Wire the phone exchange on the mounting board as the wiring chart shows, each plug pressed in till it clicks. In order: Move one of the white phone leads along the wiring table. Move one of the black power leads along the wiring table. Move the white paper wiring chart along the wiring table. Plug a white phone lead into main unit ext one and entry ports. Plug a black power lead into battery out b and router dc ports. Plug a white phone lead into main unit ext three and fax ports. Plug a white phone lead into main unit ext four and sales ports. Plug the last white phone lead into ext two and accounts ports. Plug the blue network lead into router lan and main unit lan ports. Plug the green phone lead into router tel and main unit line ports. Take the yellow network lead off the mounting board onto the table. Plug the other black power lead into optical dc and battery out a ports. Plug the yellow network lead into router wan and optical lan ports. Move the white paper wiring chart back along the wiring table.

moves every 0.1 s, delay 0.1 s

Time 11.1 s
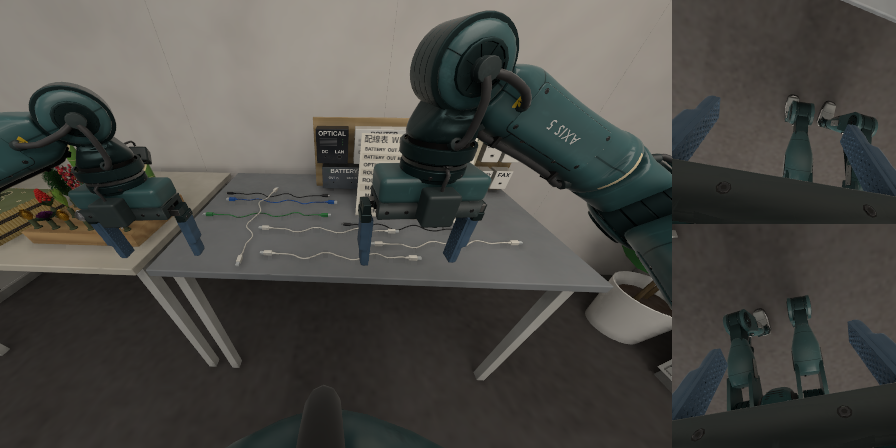C537 R525557303502600501600498504110e593534304 L427567322500600502600500501110e376537271

hold
R500497500 L500497500
R500490500e500491500 L500490500e500491500
R500482500e500483500 L500482500e500483500
R500477500e499478500 L500477500e500479501
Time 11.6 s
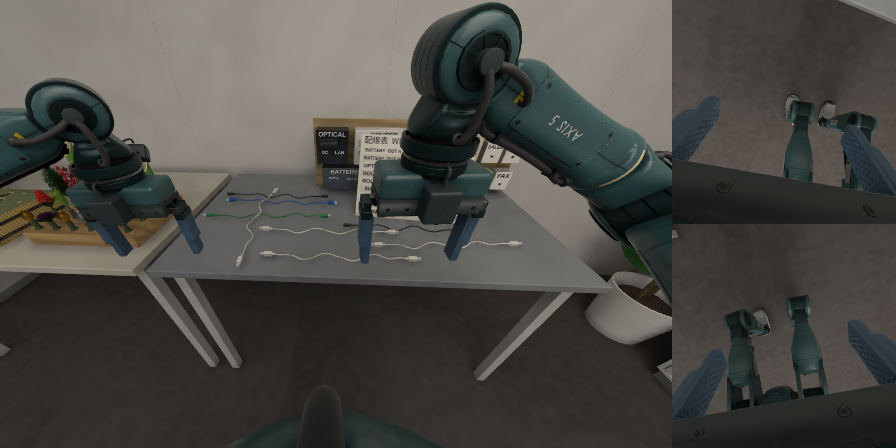C537 R525555303502600501600498504110e592535304 L427566322500600502600500501110e376538271

R500477500e499478500 L500477500e500479501
R500479500e500479500 L500479500e500479500
R500482500e501481500 L500482500e500480499
R500488500e501485500 L500488500e499483499
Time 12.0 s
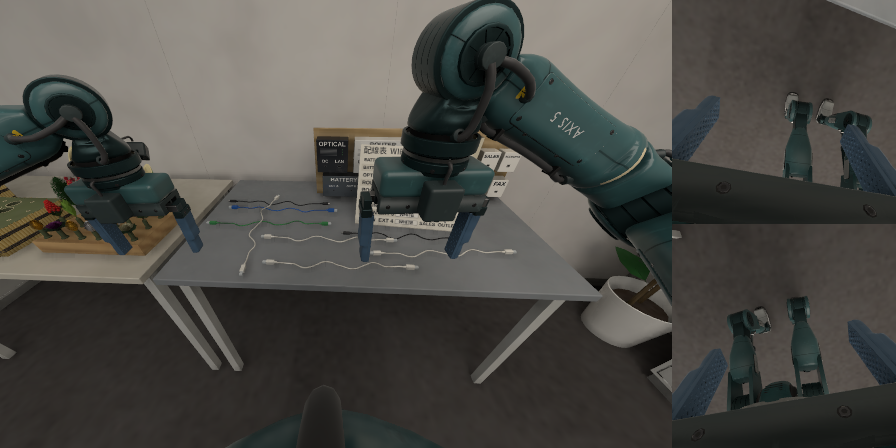C537 R525555303502600501600498504110e592534304 L427566322500600502600500501110e376538271

hold
hold
hold
hold
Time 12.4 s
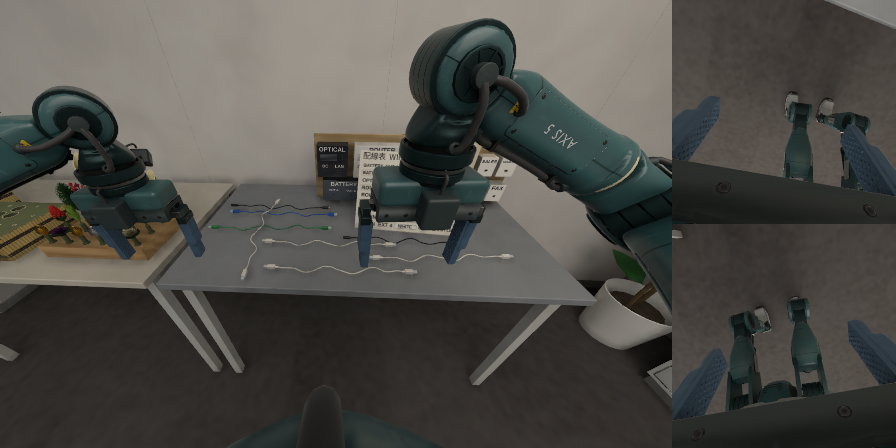C537 R525557303502600501600498504110e593535304 L427568322500600502600500501110e376538271

hold
R508500508504501500460e509495494 L501497504504502500460
R516500518508502500460e520489487 L503494509508504499460
R525499527511503500460e529482479 L504490513511506499460
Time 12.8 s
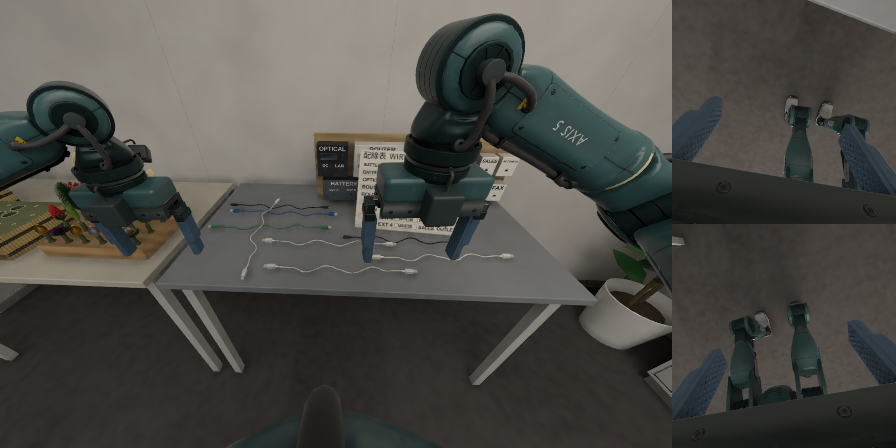C537 R528557306502600505600498503106e594533303 L428567323501600506600500499101e376537271

R530498535513504499460e534477473 L504488516513508499460
R534498538515504499460e532482471 L504488517515508498460
R534498539516504500460e527495475 L504488517516508498460
R535498540516504500460e523505479 L505488518515509498460
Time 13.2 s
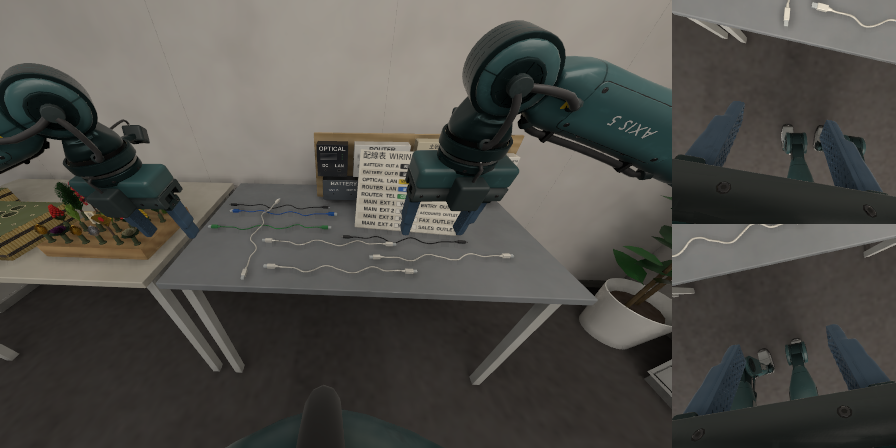C537 R541556321504597525600497497070e607525292 L430561330505596526599498488065e375537269

R535499539516504499465e520508481 L506488519515509498500
R532499535514504499500 L506488517514508499500
R527498529513504500500 L505489514512507499500
R521499523510503500500 L503491511510505499500
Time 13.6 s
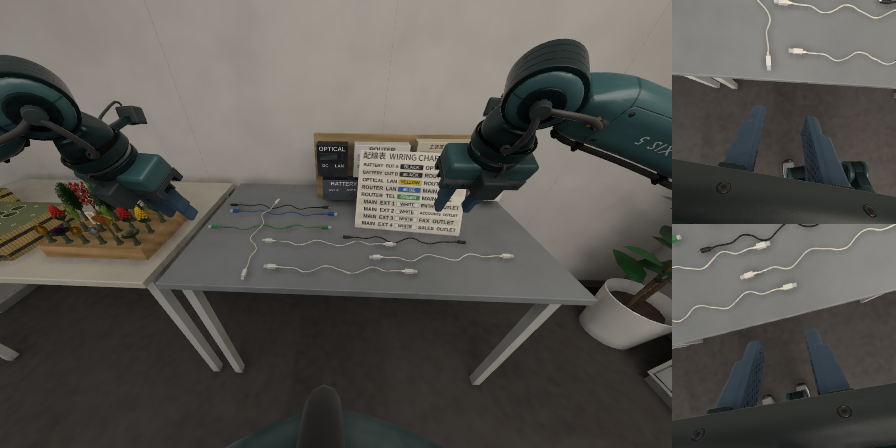C537 R555556337507589545599497490034e616529284 L432556337512588545597500474030e374537267

R515499517507502499500 L502494508507504499500
R508499509 L501497504504502499500
hold
R500500500501500500500
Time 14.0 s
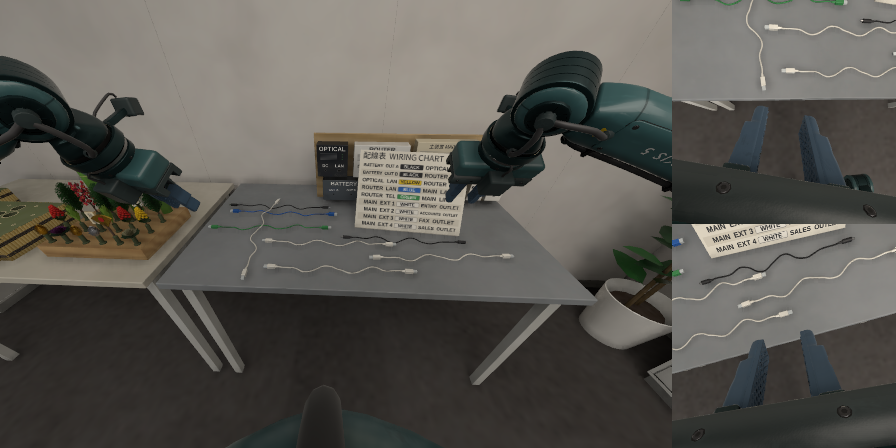C537 R561556343509585552599497488030e619531280 L433554340515584552595501470030e373538266

hold
hold
hold
B504502499
B512506498
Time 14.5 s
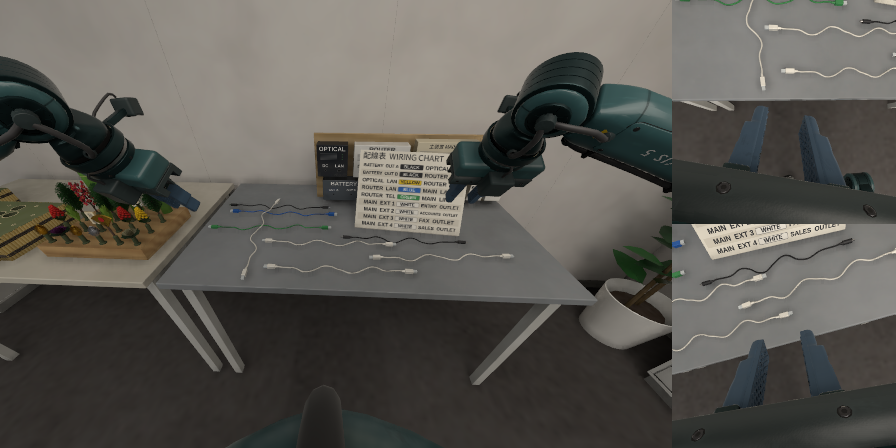C537 R561556343509585553599498488030e620531280 L433554340515584552595501470030e373538266

B521511497
B528516496
B535520495
B542524493
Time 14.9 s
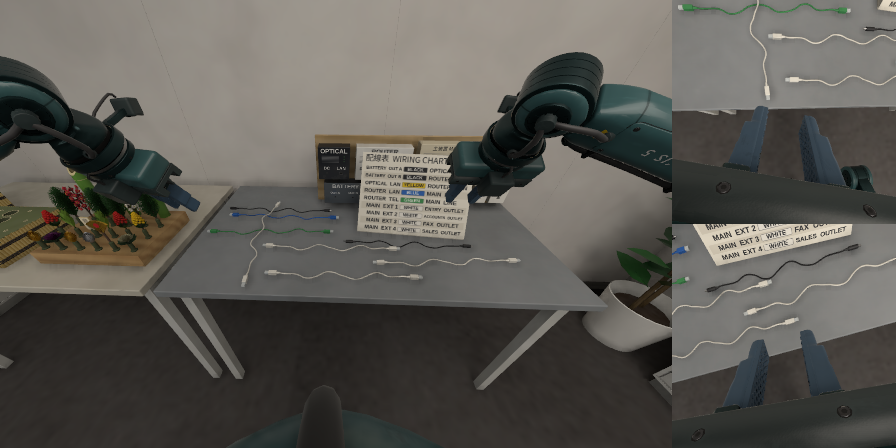C537 R561556343509585553599498488030e619531280 L433554340515584552595501470030e373538266

B548526492
B553528492
B556530492
B559532491
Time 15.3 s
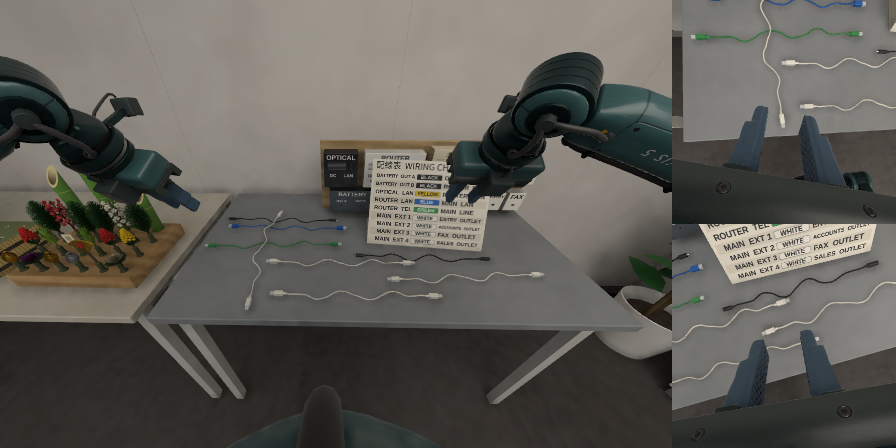C537 R561556343509585553599498488030e620531280 L433554340515584552595501470030e373538266

B560533490
B560533490
B559532491
B557531492
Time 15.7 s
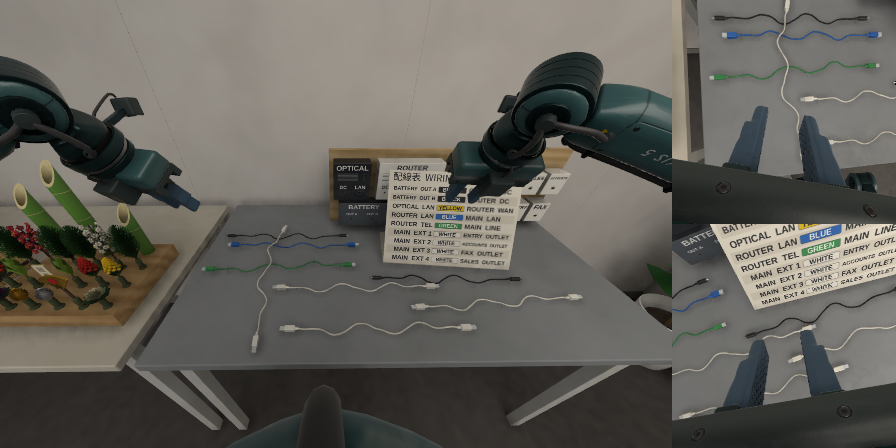C537 R561556343509585553599498488030e620531280 L433554340515584552595501470030e373538266

B552529492
B548527492
B544524493
B538520494
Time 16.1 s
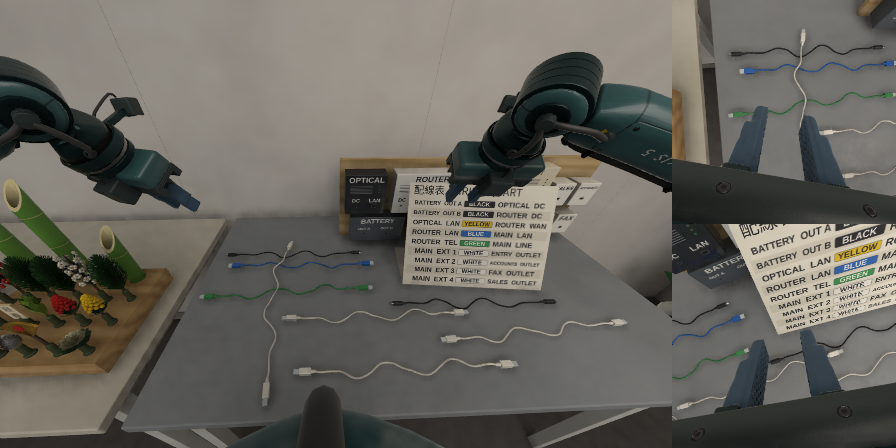C537 R561556343509585553599498488030e620531280 L433554340515584552595501470030e373538266

B530516495
B522512496
B514508498
hold
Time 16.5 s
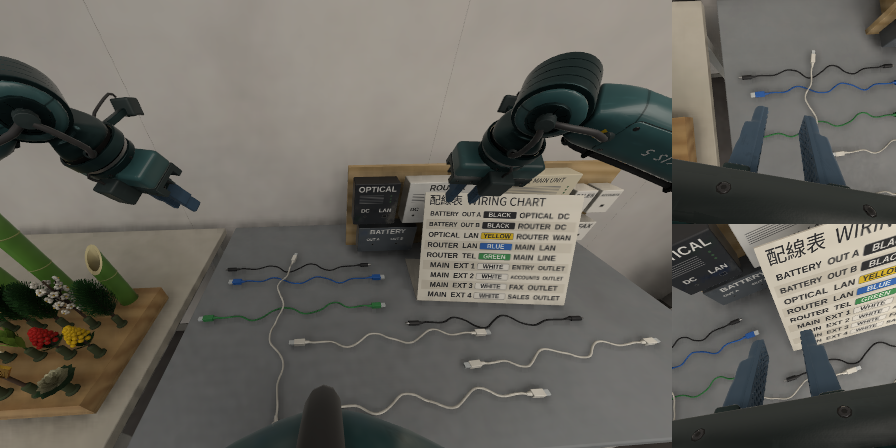C537 R561556343509585553599497488030e620531280 L433554340515584552595501470030e373538265

hold
hold
hold
hold
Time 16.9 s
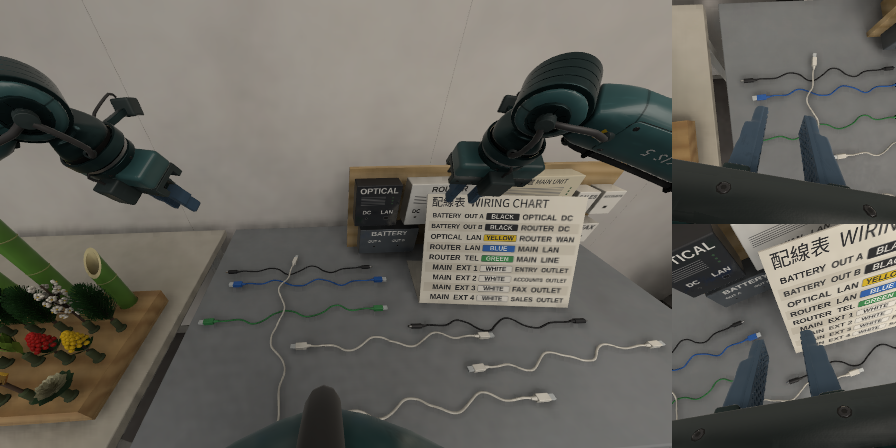C537 R561556343509585553599498488030e619531280 L433554340515584552595501470030e373538266

hold
hold
R498503495500504500500 L500502503
R496507489500509500500 L500505506500499500500
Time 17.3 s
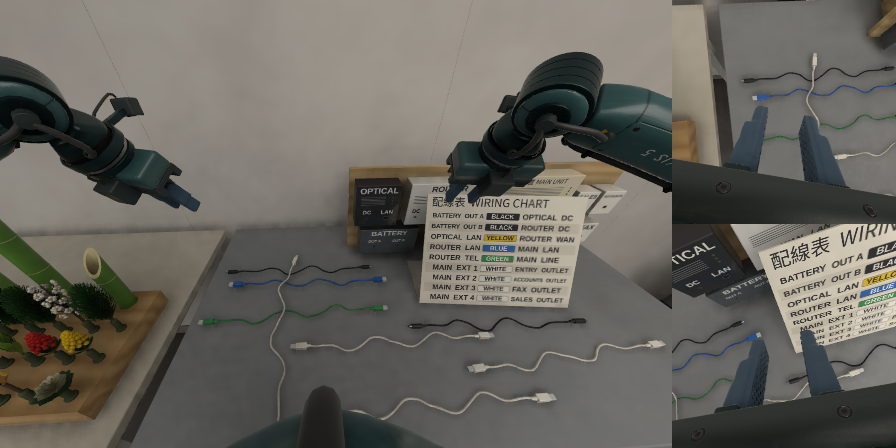C537 R561556343509585553599498488030e619531280 L433554340515584552595501470030e373538266

R494512483500514500500 L500507509
R493514478500517500500 L499507510500499500500
R493515476500518500500 L499509512500499500500
R492515476500518500500e488494512 L500510514500498500500
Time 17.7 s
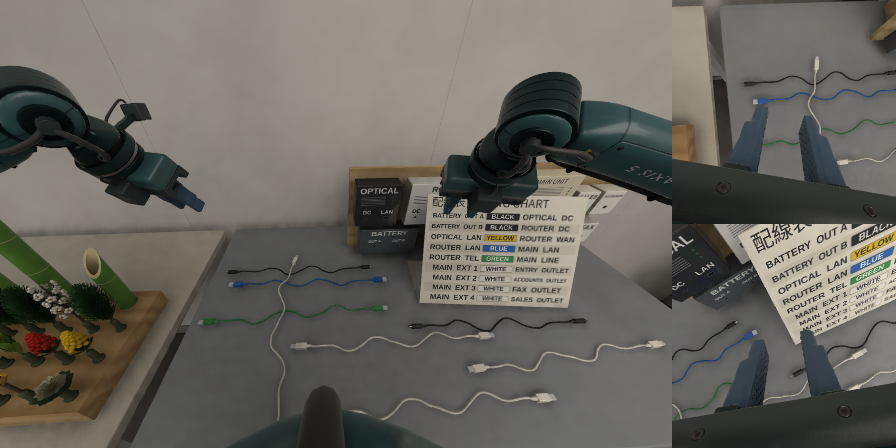C537 R558561336518584550595498469030e617531283 L433556343514584552596501471030e374539267

R490514477500518500500e486485512 L500511516
R489513478500519500500e483480513 L500513517500498500500
R488514477499519500500e480479514 L500514517500498500500
R487515477499518500500e478479514 L501513517500498500500
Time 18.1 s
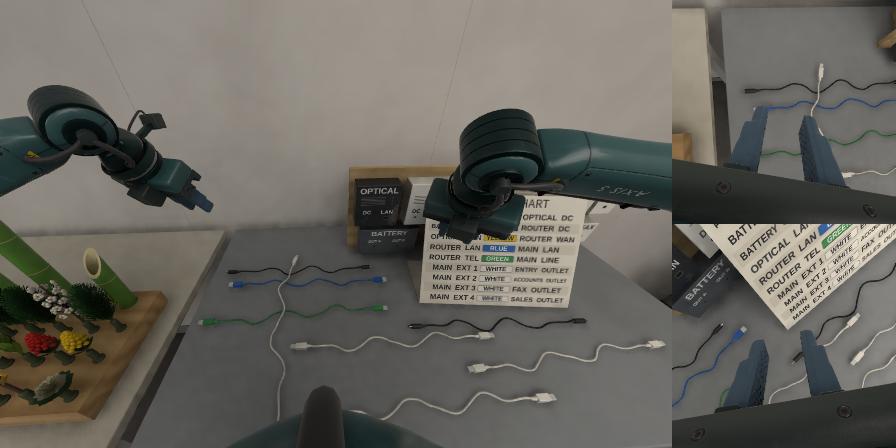C537 R554567326532584544583498444030e611525288 L433562350513584552596501474030e376541271

R487515478500519500500e476479514 L502514517501498500500
R487515478500519501500e472478512 L503515517501498500500
R485515478500519501500e470476511 L503514516500498500500
R483515478500519501500e467477511 L504514516500498500500
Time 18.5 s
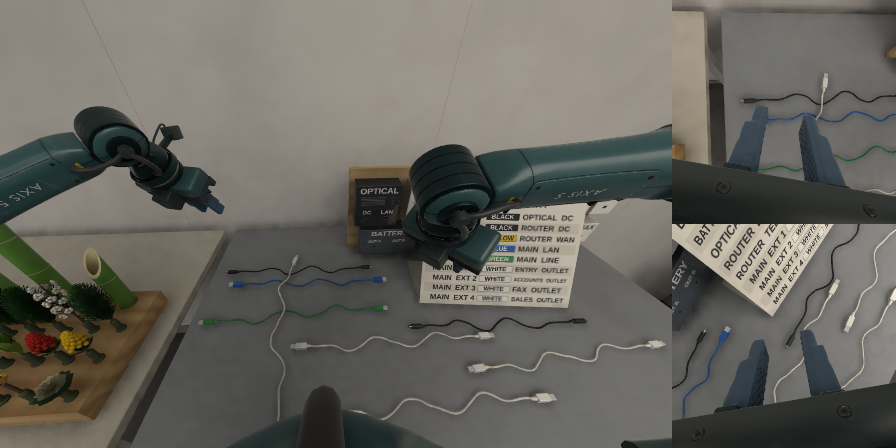C537 R548574317543584533564498423030e601516294 L434568358512584553597501477030e379543275

R483515480500518500500e465479510 L505514515500498500500
R484514481499518500500e465480507 L505515514501497500500
R484513481499519501500e468488507 L506515514501497500500
R482513482500519501500 L507515514500498500500
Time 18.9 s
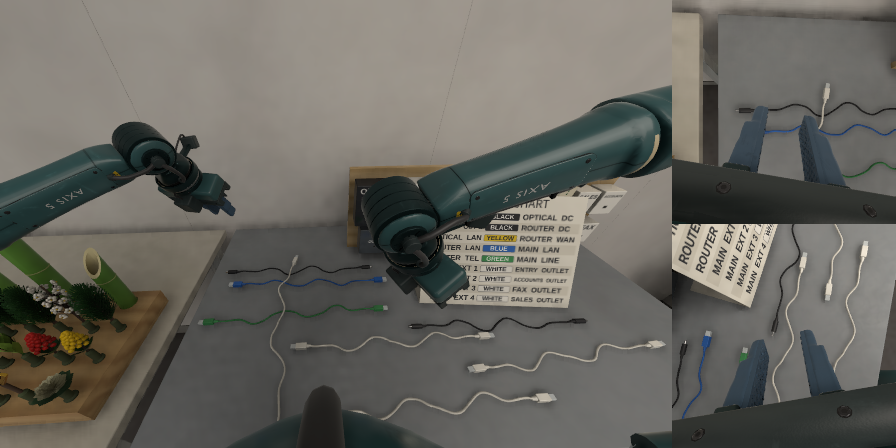C537 R540580308550584520540497408030e585506299 L436574365510584553598501480030e382545280

R482515482500519500500 L508516514500498500500
R481515482500518500500 L509516513500498500500
R480515482500518501500 L510515513500498500500
R480514483500518501500 L510515513500498500500
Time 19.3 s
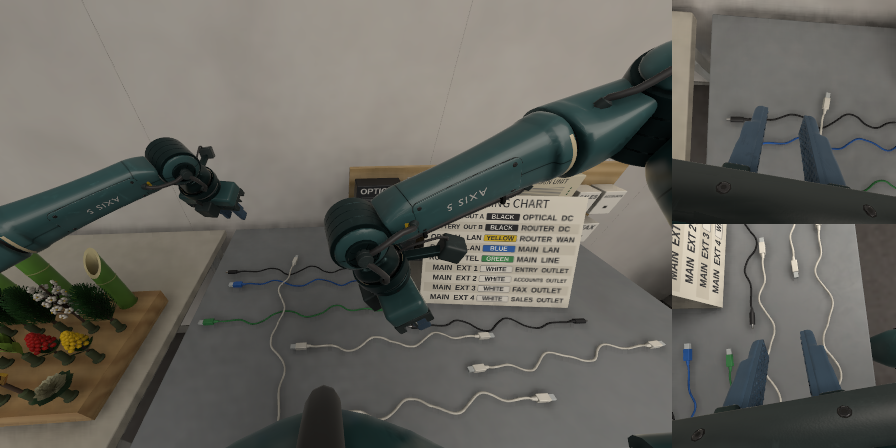C537 R532586300554584505512498401030e573508304 L440581371508584554599501483030e387548285

R479514484500519500500 L510516512500497500500
R478514485500519500500 L510515511501497500500
R478514486500518500500 L511515510501498500500
R478515486500518501500 L511515509500498500500
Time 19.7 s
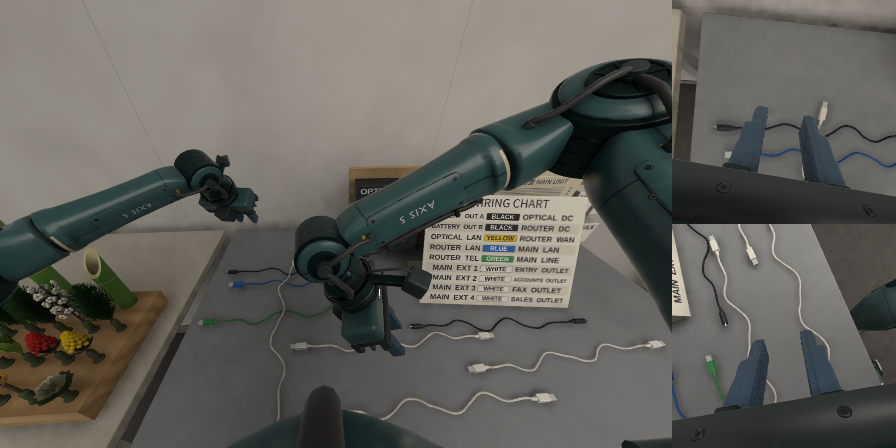C537 R523592294553584490484498401030e563512307 L444588376506584554599501487030e392550289

R478514487500518501500 L512516508500498500500
R477513488500518500500 L512516508500497500500
R477514489500518500500 L512516507500497500500
R477515490500518501500e489517504 L513516505500498500500
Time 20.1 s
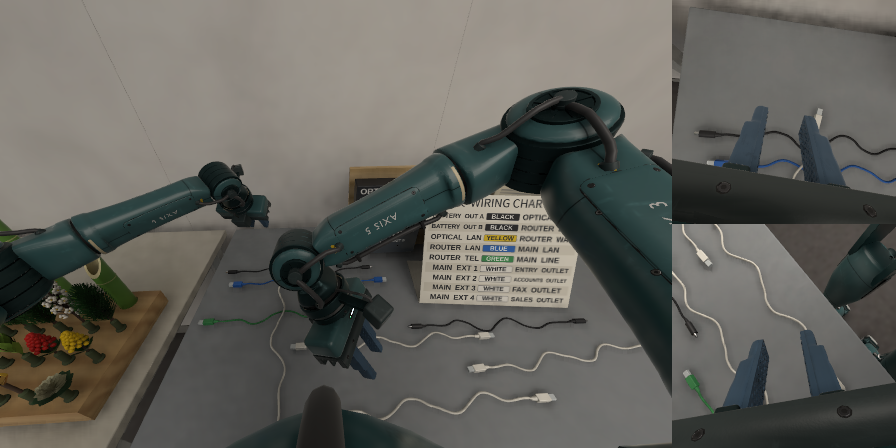C537 R513599288548584476457498410030e555518309 L449595380504584554600501491030e397553293

R477515491500519501500 L514517504500498500500
R476515492500519500500 L513517504500497500500
R475515492500519500500 L513517503501497500500
R476514492501518500500 L513518502501498500500
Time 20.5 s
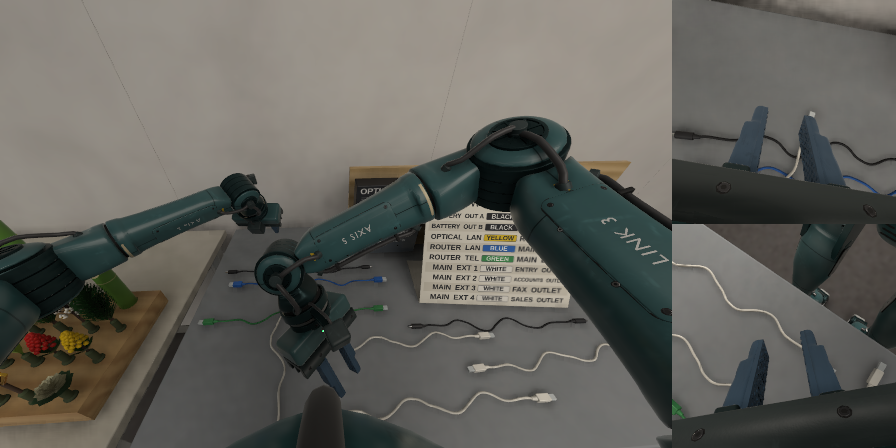C537 R503605284539584463433498425030e549525311 L455602382502584554600501495030e403556296

R476514492501518501500 L513518501500498500500
R476514493500518501500 L513516500500497500500
R476514494500519500500 L512516499
R475515496500519500500 L511515499500498500500
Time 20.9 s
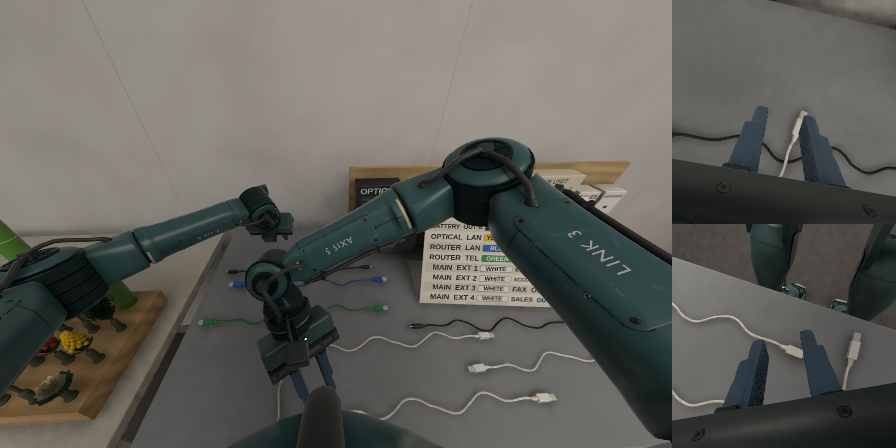C537 R492611281527585454415498447030e545530311 L461610382500584554600501499030e408560298

R475516497500518501500 L511514499500498500500
R476515497500518501500 L510513499500498500500
R477514498500518500500 L509511498
R478513498500516500500 L507509497500499500500
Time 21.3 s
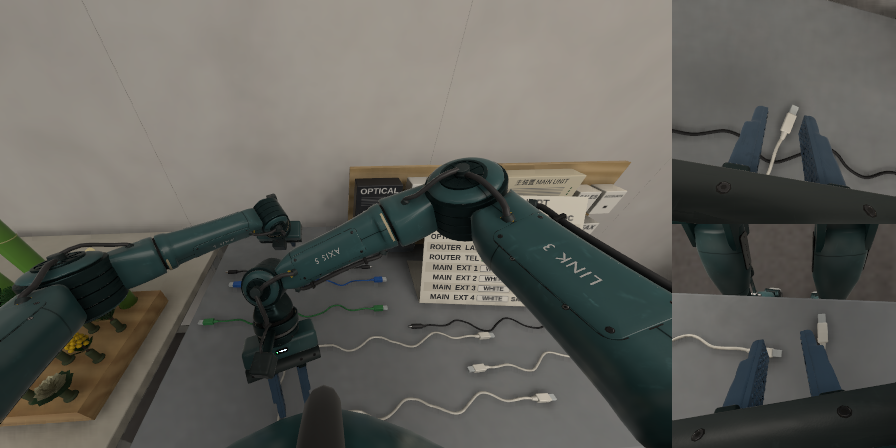C537 R482618280513585448404498472030e541536311 L465616382498584554600501502030e412563299

R481510499501513501500 L506508498500499500500
R486508499501510501500 L505507498500499500500
R493504500500506500500 L502504499500499500500
hold
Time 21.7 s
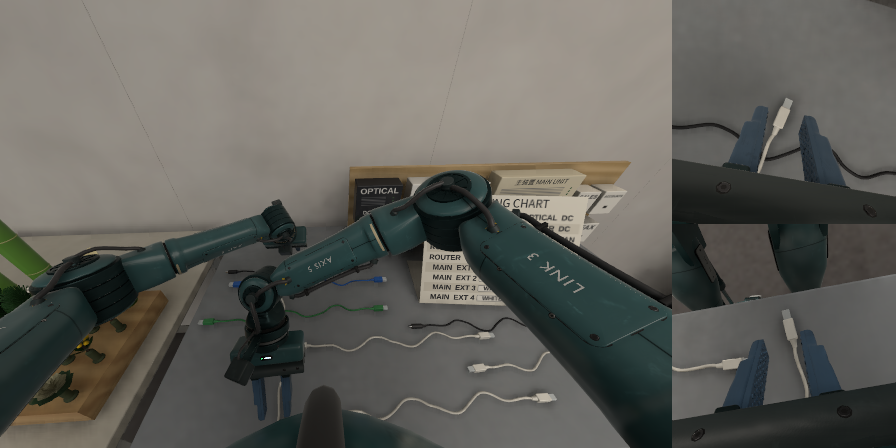C537 R474623280502585447400498492030e538540311 L468620381497584554600501503030e415565300

hold
hold
hold
R500506500500498500500 L499502498500503500500
R501512500500496500500 L499505496500507500500
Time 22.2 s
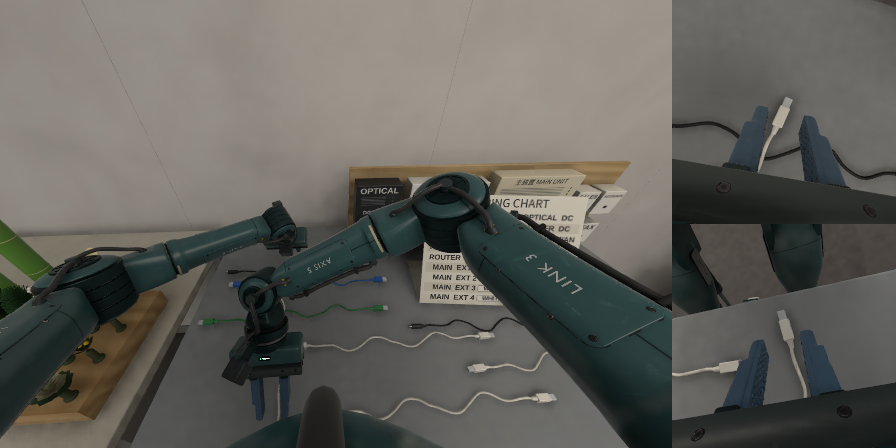C537 R474623279502585447400498494030e538540311 L468620381497584554600501504030e415565300

R501517497500495500500 L498508494500510500500
R501519495500495500500 L499510494500512500500
R501519493 L500515498500511500500
R501517493 L501520503500509500500
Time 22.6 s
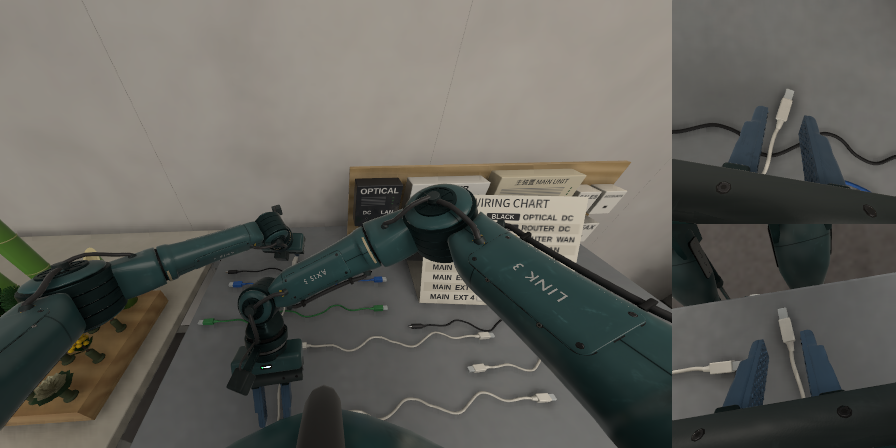C537 R474630278505584447401499488030e536545310 L468623379504584554599501490030e411566298

R500514492 L501521507500506500500
R500511494 L502519509
R501509495 L502515508
R501507496e500508499 L501511506
